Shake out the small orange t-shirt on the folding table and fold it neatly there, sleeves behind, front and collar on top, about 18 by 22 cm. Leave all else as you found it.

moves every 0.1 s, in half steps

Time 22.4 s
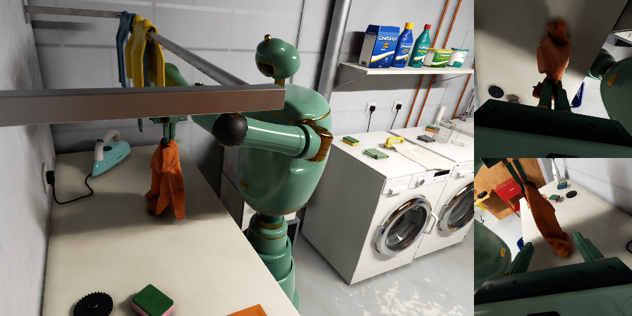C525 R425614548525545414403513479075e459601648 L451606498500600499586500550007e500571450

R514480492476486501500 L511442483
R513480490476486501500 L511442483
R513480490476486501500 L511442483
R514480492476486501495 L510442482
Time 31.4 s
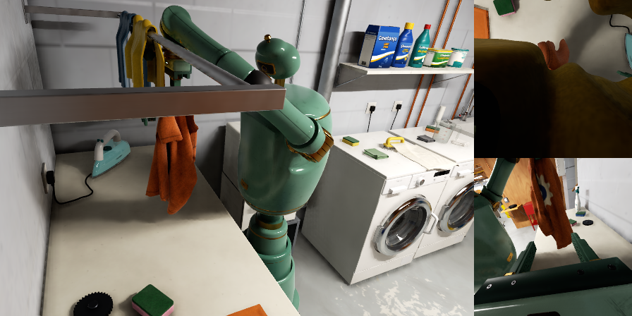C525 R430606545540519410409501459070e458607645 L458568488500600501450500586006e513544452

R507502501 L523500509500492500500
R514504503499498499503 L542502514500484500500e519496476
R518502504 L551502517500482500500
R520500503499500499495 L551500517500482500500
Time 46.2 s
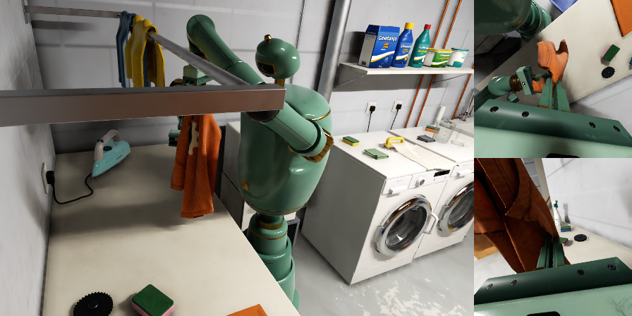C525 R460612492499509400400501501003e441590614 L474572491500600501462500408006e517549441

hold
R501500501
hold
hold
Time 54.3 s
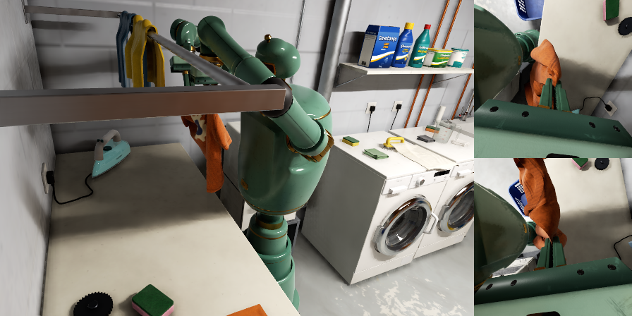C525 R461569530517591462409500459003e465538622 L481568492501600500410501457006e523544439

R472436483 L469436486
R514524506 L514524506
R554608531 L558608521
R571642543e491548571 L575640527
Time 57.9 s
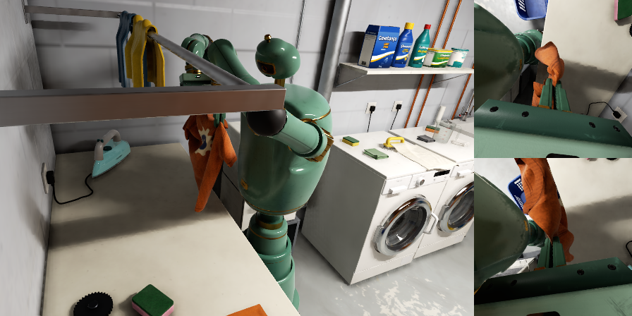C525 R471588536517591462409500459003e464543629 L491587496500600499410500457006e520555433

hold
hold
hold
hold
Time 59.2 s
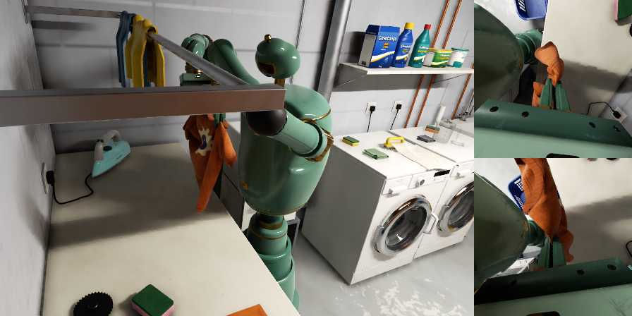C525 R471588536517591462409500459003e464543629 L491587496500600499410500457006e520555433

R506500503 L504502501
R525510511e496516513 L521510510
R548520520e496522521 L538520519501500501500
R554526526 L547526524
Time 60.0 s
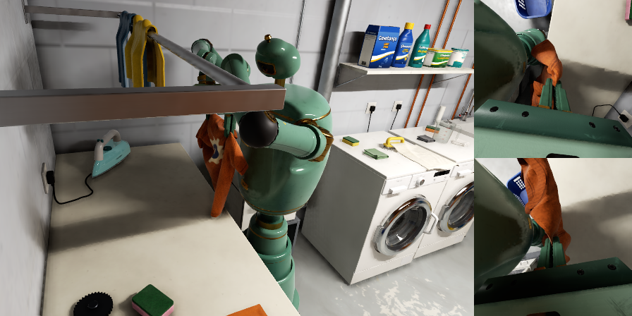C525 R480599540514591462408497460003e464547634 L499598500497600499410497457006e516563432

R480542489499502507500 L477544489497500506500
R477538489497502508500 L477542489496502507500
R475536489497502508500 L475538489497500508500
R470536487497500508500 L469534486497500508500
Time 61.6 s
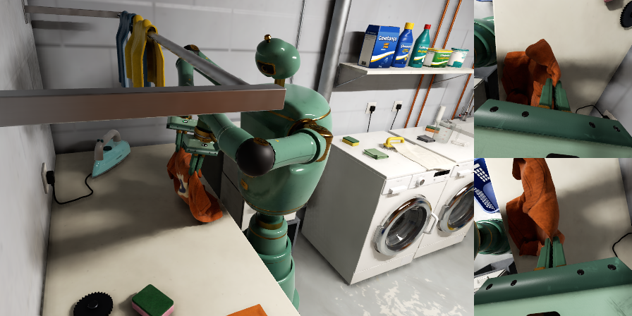C525 R453630527493590457410476465003e452553619 L471629486478597490412475458006e516579427

R462540484500502503500 L460544483
R459542484501502504500e476534479 L462544484499500501500
R459542484 L462542484
R458542483 L462542484499500504500
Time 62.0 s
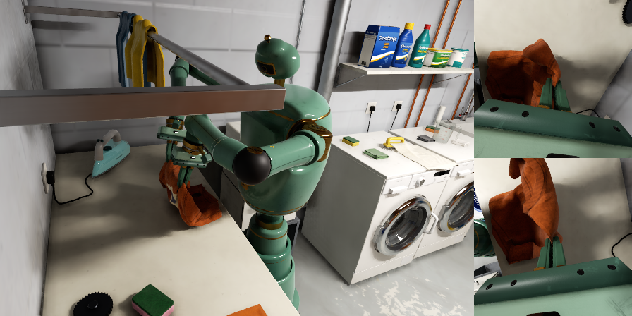C525 R444639523491590458410475465003e447560614 L462639483477597489413475458006e515585427

R458542483501500504500 L460542483
R458542483 L462542481
R459540484 L462542481500500503500
R459540484501502501500 L460540483
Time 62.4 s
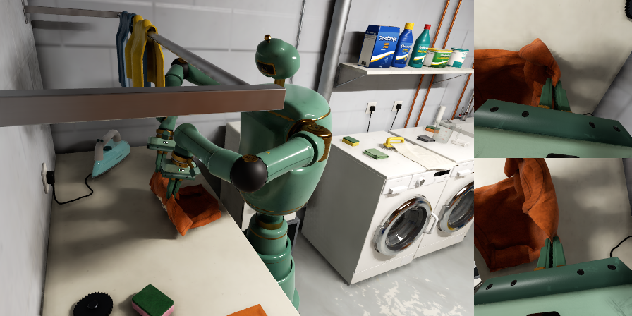C525 R436647520490590458410474464003e443566608 L454647479476596489413473459006e513591428

R460538483 L462538484500500500500
R463538483503500500500 L463538483500500497500
R463540483504500499500 L463538480501500499500
R462540484503500497500 L465540481503500497500
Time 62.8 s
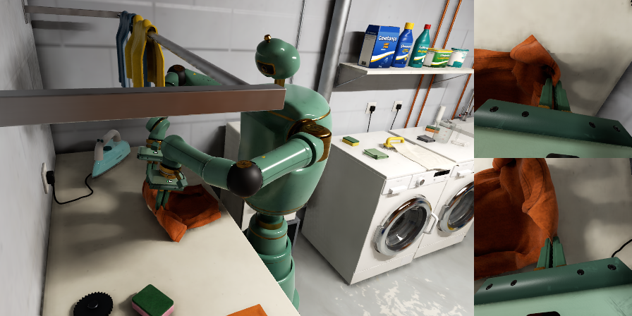C525 R427658515491592461410476464003e441572601 L445657474477597490412475458006e511596430

R463538486503500497500 L466540483501500496500
R463538486503500497500 L463538483501500496500
R465538484503500497500 L460538483
R463536483503500497500 L460536483503500497500
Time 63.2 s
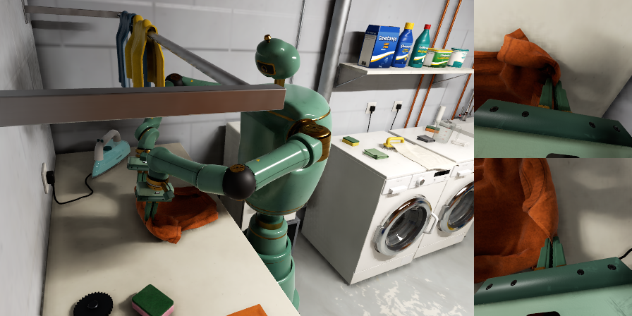C525 R419667512494593463409479463003e439580595 L437666471481598491412479458006e508602434

R460534483504500496500 L460532483501500496500
R459530484504500496500 L460528483501500496500
R462526484504500496500 L459526484503500494500
R463524483506500497500 L459526484503500494500
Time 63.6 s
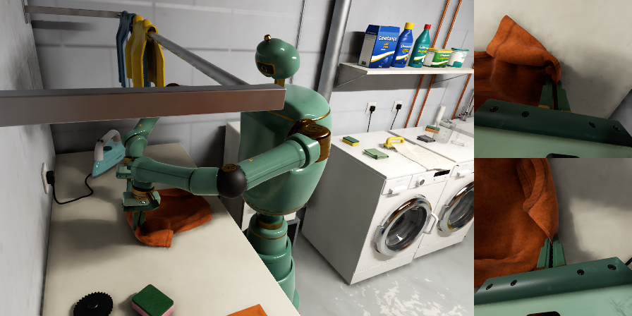C525 R411673509497594466409483462003e439589587 L429672467485599493411483458006e503605442

R465522481504500496500 L465526484501500496500
R477514489 L479516490501500499500
hold
L501498501
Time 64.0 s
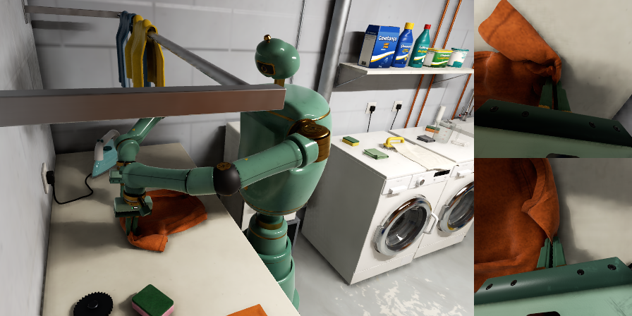C525 R406676506499595468409486462003e440594581 L424676465487599494410486458006e500607448

hold
hold
hold
R499498501500500500514 L499500499500498500514
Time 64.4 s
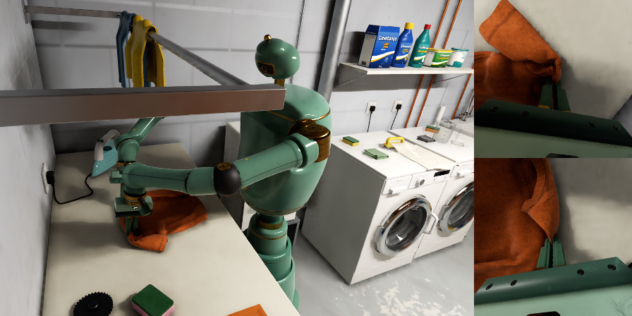C525 R406676506499595468409486462008e440594581 L424676465487599494410486458007e500607448

R497498500500500500517 L496500499
R496498499 L496500499500500500500
R494498497500498500510 L496500499500502500511
R494498497 L496500499
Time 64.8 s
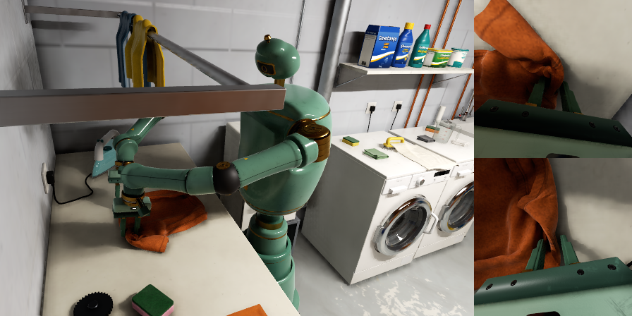C525 R405676506499595468409486461030e440595580 L423676464487599494410486458031e499608449

R497496497 L496498499500500500500
R497482503 L499484499
R496466510501502501503 L500468497500500500503
R496458513 L503462494
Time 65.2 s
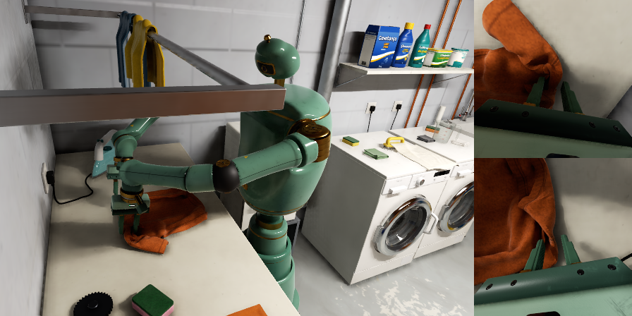C525 R404672506498595468409486462033e440592581 L422673464487599494410486458034e499606449

R497460511500500500500 L504460496
R496462510 L504460496
R500462511501500499507 L508462497500500500507
R525464523508502500500 L537462500500502497500
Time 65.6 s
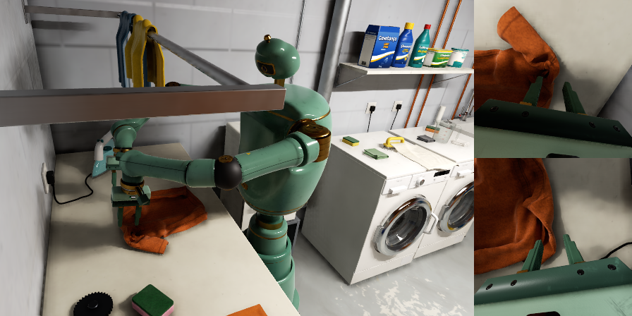C525 R404663509499595469409486462040e439587584 L424664463487599494410486458041e500601445

R551466534516506501505e504436524 L566462502501506496505
R565464537518508502500 L585460503501508496500
R566464536518508502505 L590460503503506494505
R565464537518506502500 L590460503501506493500
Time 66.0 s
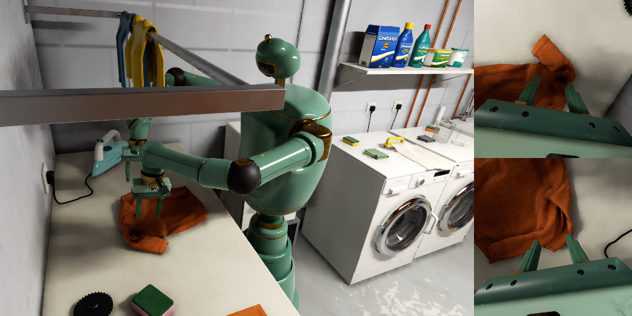C525 R417656517495598482407489465050e440573589 L442655464490599496408489462051e510596432

R565462537520508500500 L588458506501508493500
R568460537518508499500 L582452512503504492500
R572458536514508497500 L576446517503502492500
R571456534511508494500 L571446520503500492500
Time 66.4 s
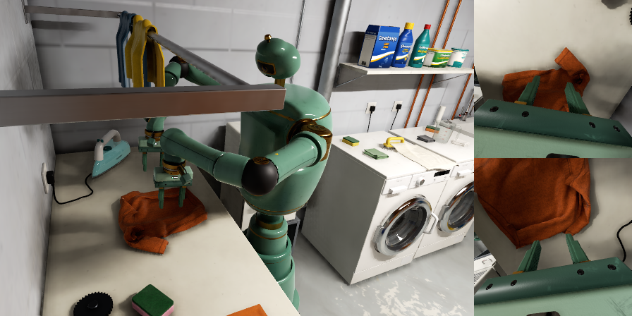C525 R429648524495600492405493469050e444561593 L458646466493600497407493465051e519589423

R571456534510508493500 L568444520504500490500
R573454534511506494500e524452516 L568444517504500490500
R569454533511506494500 L565448514503500492500
R545470520 L542468509503500494500
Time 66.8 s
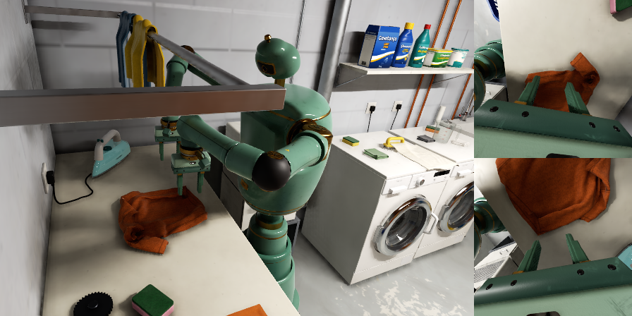C525 R446637532498600500403498474050e449551597 L473633470499600500406499465051e525583419

L516488504
hold
hold
R479522501500486500503 L470524507499500501500
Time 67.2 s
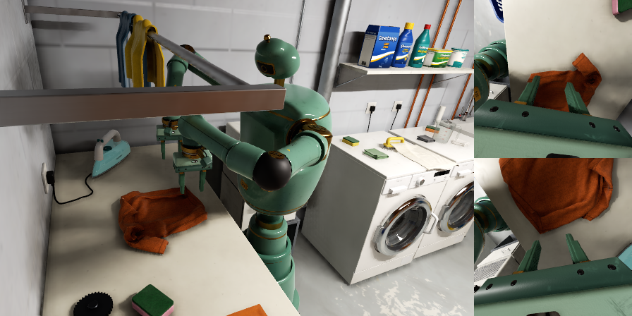C525 R446638532499600501404499473051e449551598 L473633470500600500406500465051e526583419

R456546501500472500497 L439550512497500506500
R441558503500468500500e473554496 L422562515496500507500
R439556501500468500500e475556497 L421562514497500508500
R443552500500466500500 L424560514497500508500
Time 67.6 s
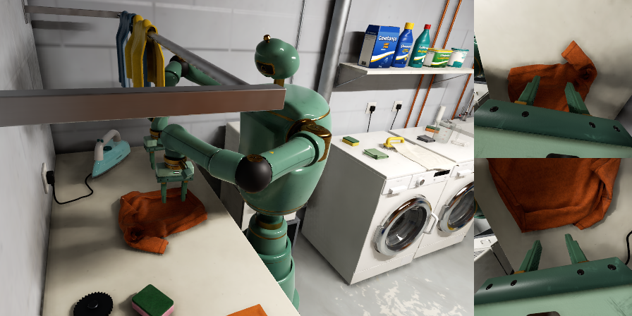C525 R433650532500600501413500451047e444561596 L456647473496600498407495465051e516589425

R448548498499466501500 L426556514497502508500
R452542497499470501500e486542491 L428544515
R453536496499474501503e486546491 L429530517
R453530493499476501500e489540489 L429522517
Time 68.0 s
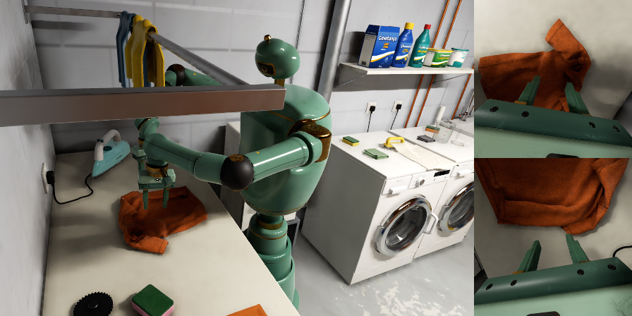C525 R424658531499600500424500434050e441570594 L443655475493600497406493466051e506595436

R455528491500476500495 L431522515
R456528490500476500500 L431522515
R459528490500478503500 L436520512
R475516494500486503500 L460512508
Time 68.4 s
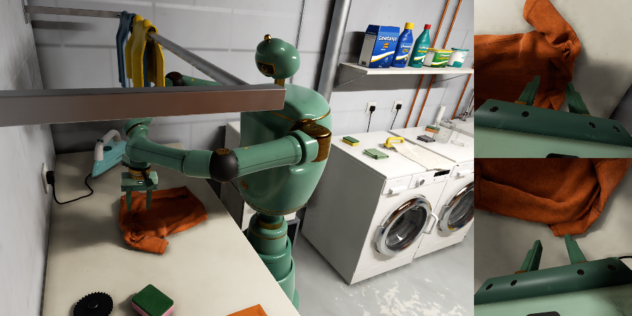C525 R414665529499600501437500422045e440577589 L428660478493600497406493466051e497598449

R493504499499496501500 L487502504
hold
hold
hold
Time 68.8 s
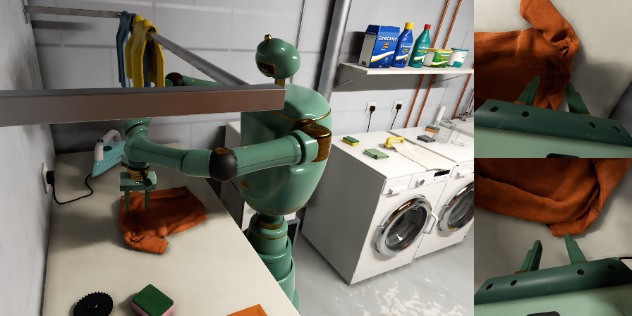C525 R413665529499600500439499421045e440578589 L426660479493600497406492466051e497598451

hold
R501518499 L501522510503494497497
R503538500 L501544518504488493504
R503548500 L501554521504488490500
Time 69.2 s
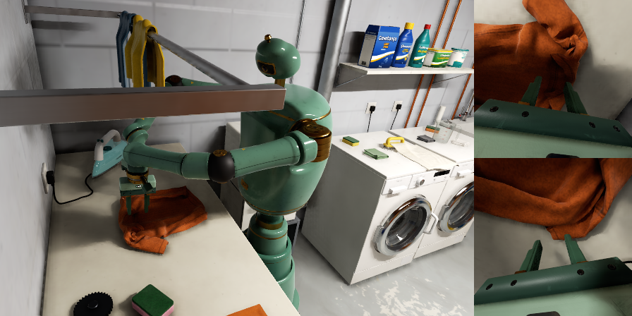C525 R414670529499600500439499421045e439581588 L426665481495600498408495461045e496601454

R501546499 L503550520504490493500
R501534499 L504538513504494496500
R501522499 L503524503501498499500
R501518501 L500520500
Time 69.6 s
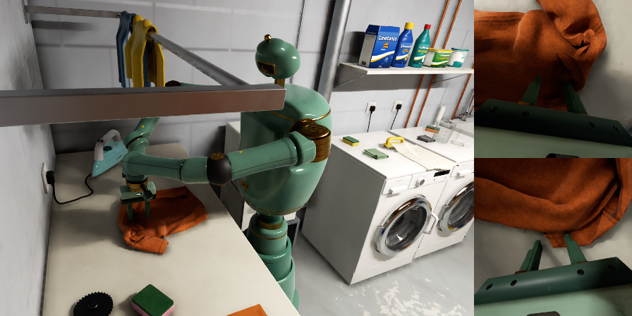C525 R414678529499600500439499421045e439586586 L427674483500600501410500457045e494606459

R501516501 L500518500
L500512500
R503502500
hold
L501498501
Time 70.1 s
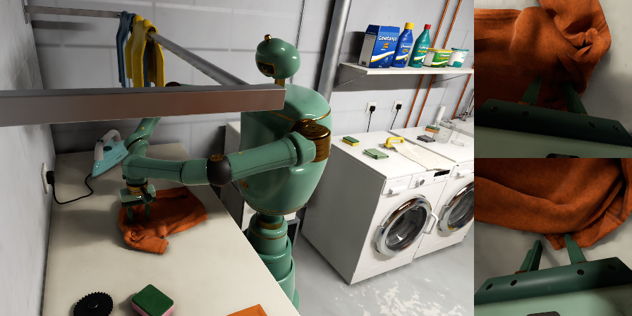C525 R414679529499600500439499421045e439587586 L426677483499600501410500457045e494608460

R501502501
hold
hold
R501506501 L500504500
R501508501 L501508499
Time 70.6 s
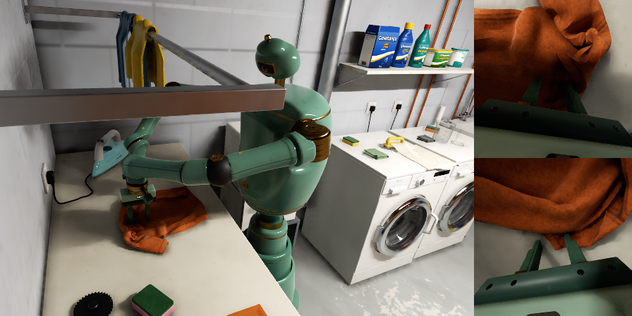C525 R414679529499600500439499421045e439587586 L427677483499600501410500457045e494608460

R501508501
hold
R501508501501500499494 L497500500500500500493
hold
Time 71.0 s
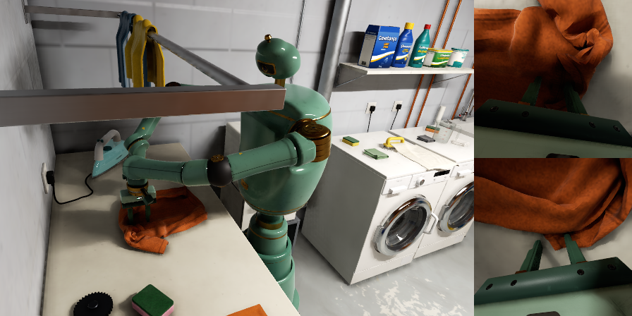C525 R414680529498600499439498421044e439587586 L427678483499600501410500457045e495608460

L500500500500500500493
hold
hold
R503508503501500499493 L500498500500500500493
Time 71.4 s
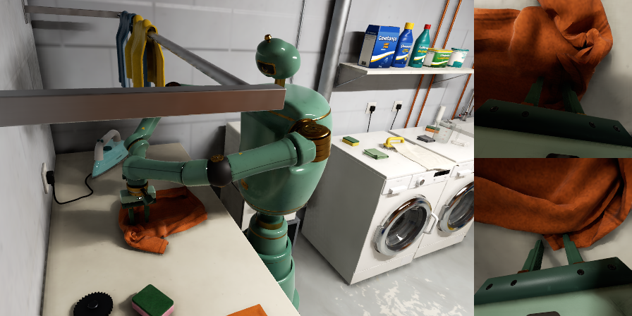C525 R413680529498600499439498421039e439587586 L427678483499600501410500457038e495608460

hold
hold
L499500501
R504508504501500499494 L499500501500500500494
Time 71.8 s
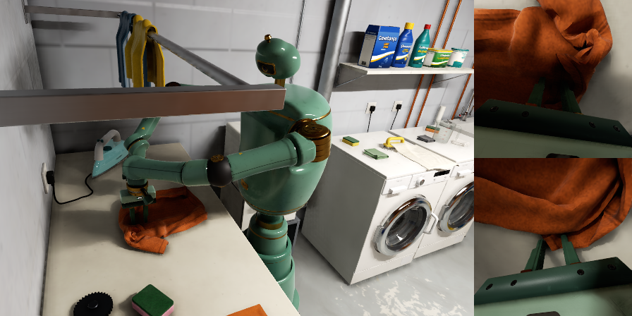C525 R413680528498600499439498421032e439587586 L427678483499600501410500457031e495608460

hold
R503508503503500497497
R503508503
R503508503501500499495 L500500500500500500494
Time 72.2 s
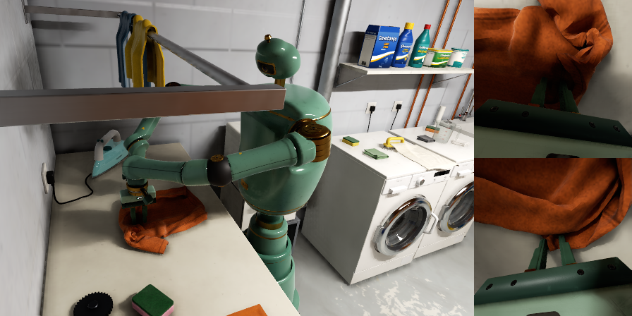C525 R413680528498600499439498421024e439587586 L427678483499600501410500457025e494608460

hold
hold
hold
R504508504501500499493 L500500500500500500493
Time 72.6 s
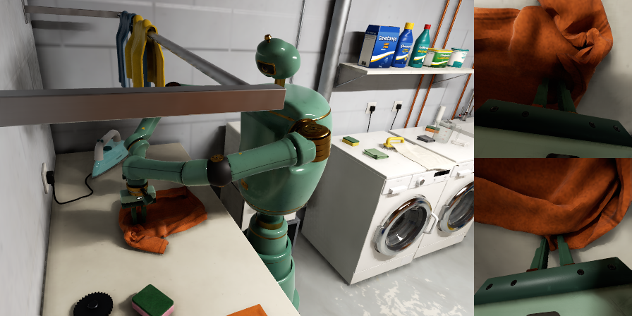C525 R413680528498600499439498421013e439587586 L427678483499600501410500457011e494608460

hold
hold
hold
R503508503501500499495 L500498500500500500497
L500498500500500500504
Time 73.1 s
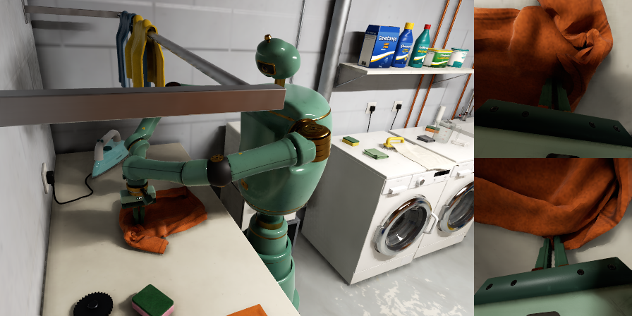C525 R414680528498600499439498421008e439587586 L427678483499600501410500457007e494608460

hold
hold
L500500500500500500495
hold
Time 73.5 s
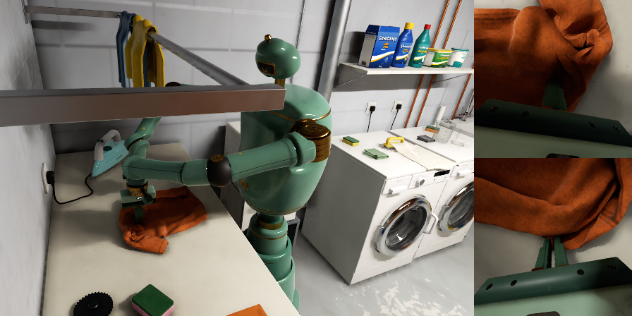C525 R414680528498600499439498421008e439587586 L427678483499600501410500457000e495608460

hold
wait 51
R501502504 L503486497500512500514
R500494506 L504472493500524500515
R500488506 L503466492499528499500
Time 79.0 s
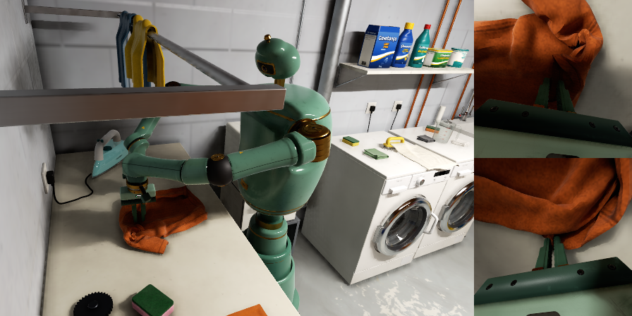C525 R413679529499600500439499421007e439587586 L427674482499600501405500468015e495606458

R499484504 L504468493499528499503
R496486504501496499500 L504478493500530500500
R493490507501490499500 L506492492500532500500
R491492508500488500495 L504498490500532500500
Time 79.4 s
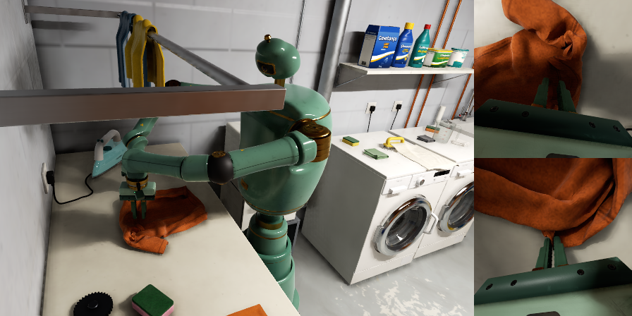C525 R413677530499600500442500419006e439585587 L428670481500600500401500487018e495603456

R490492510500488500500 L503498492500532500505
R490492510500486500500 L504498493500534500500
R490494510500486500500 L504498493500534500503
R491494508500488500500 L506498492500532500500
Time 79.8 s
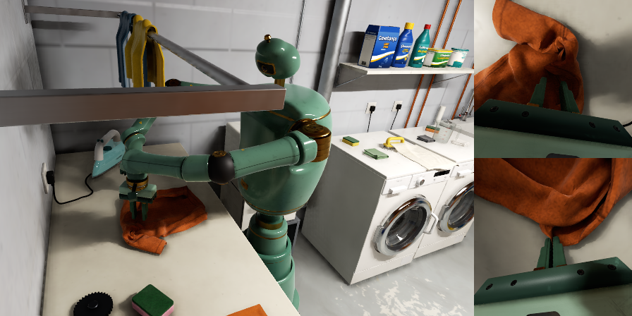C525 R410675532499600500450499413003e439585589 L429670479500600500401500513026e496602454

R491494508501488499500 L506498492500532500500
R491492508501486499500 L504496493500534500500
R491494508500486500500 L504496493500534500505
R491498506500488500500 L504498493500532500500
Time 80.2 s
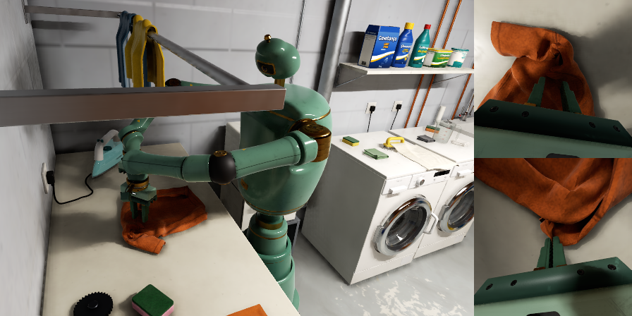C525 R408674534500600500459500409003e439584590 L430670477500600500407500537031e496601452

R492504503500488500500 L504498493500532500503
R493506501500488500500 L503498492500534500500
R493506501500488500500 L503498492500534500500
R493506501500488500500 L504498493500532500500
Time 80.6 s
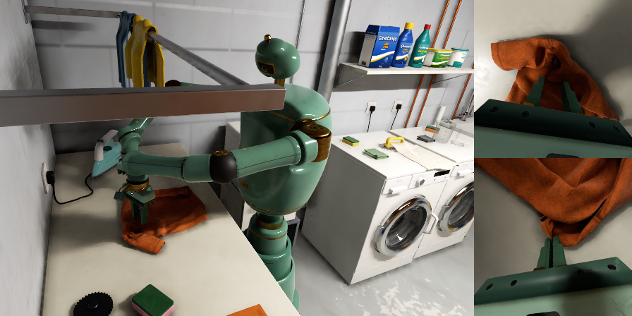C525 R406675534500600500468500405003e439586589 L431669475500600500422500562034e497600451

R493506501499488501500 L504498493500532500505
R492506500499488501500 L504498493500534500500
R490506501501488501500 L504496493500534500503
R492506500501488501500 L503496492500532500500
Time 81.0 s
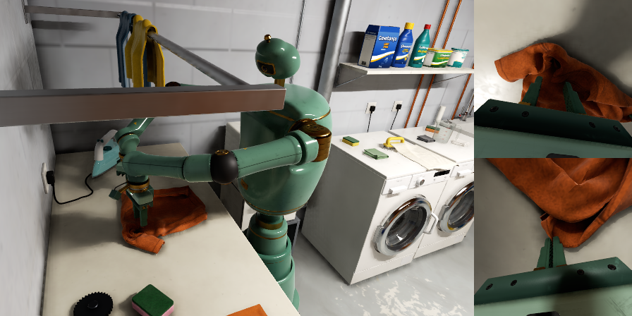C525 R404677534500600500476500403003e439588588 L432669473500600500437500578042e498599449

R493506501500490500500 L503498492500530500500
R496504501500494500500 L501500496500520500500
hold
hold
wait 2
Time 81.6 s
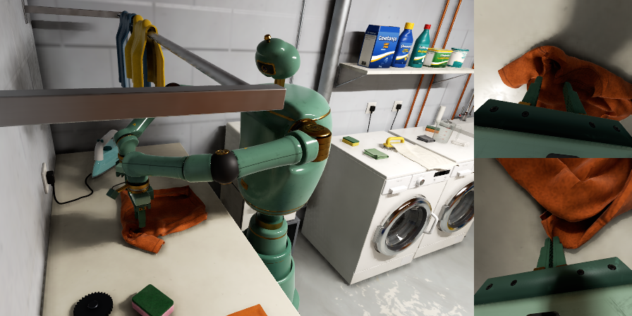C525 R403678535499600500481500402003e439589587 L432669472500600500450500586042e498598449

L496510516500498500505
L491520528
L493524521
L499524507500500500497
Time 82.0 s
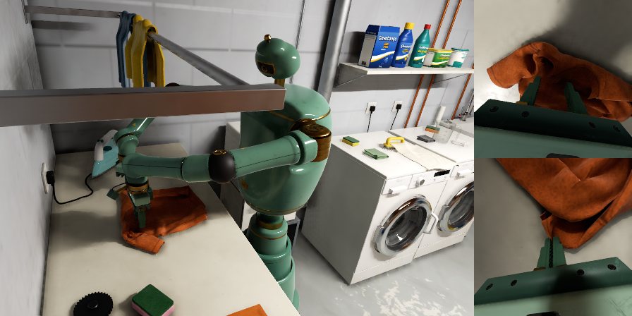C525 R403678535499600500481500402003e439589587 L430672475500600501449500586047e496601453

L503528500
L501526499
L500516500
hold
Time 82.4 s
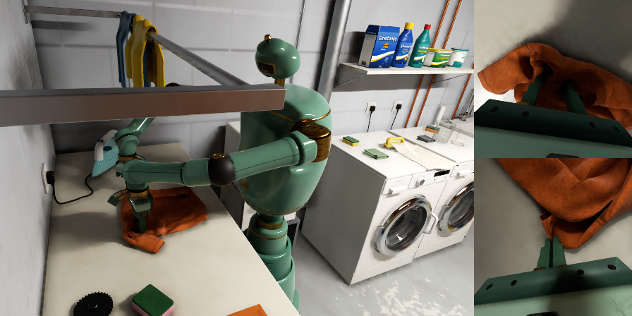C525 R403678535499600500481500402003e439589587 L430678476501600501449500586044e496604454

hold
hold
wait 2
L501498501499500501490
hold
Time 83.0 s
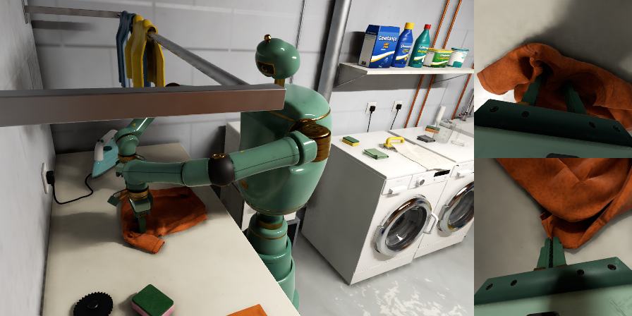C525 R403678535499600500481500402003e439589587 L430678476500600500449500586044e496604454

hold
hold
L500500500500500500492
hold
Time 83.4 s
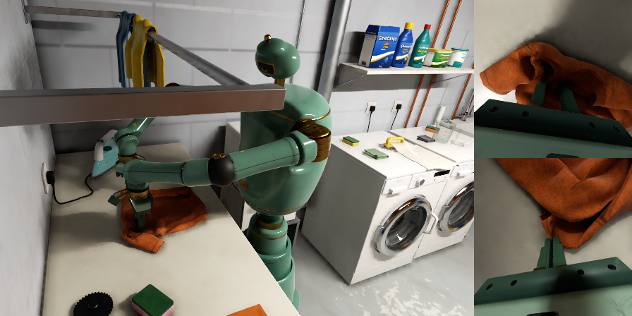C525 R403678535499600500481500402003e439589587 L430678476500600500449500586026e496604454

hold
hold
L503498500500500500491
hold
